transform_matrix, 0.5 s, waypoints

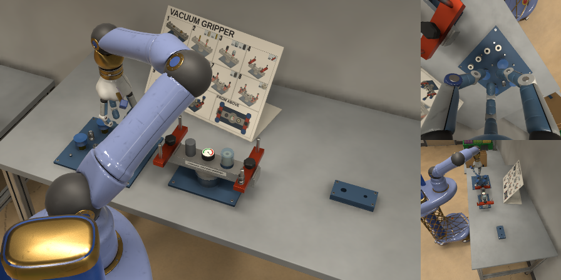R 460 -78 176, -1 0 -100, 24 97 -1, 22, tips 0 -19 146, 16 9 146, -16 9 147. Base. Camera -682 -165 1145, 72 -10 -68, -13 -99 1
matrix: -0.971 0.239 -0.011 0.460 0.239 0.971 -0.003 -0.078 0.010 -0.005 -1.000 0.176; gripper: 0.022; thumb: 0.000 -0.019 0.146; index: 0.016 0.009 0.146; middle: -0.016 0.009 0.147
base: 0.000 0.000 0.000

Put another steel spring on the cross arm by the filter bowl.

matrix: -0.980 0.201 0.003 0.512 0.200 0.980 -0.002 -0.003 -0.003 -0.002 -1.000 0.095
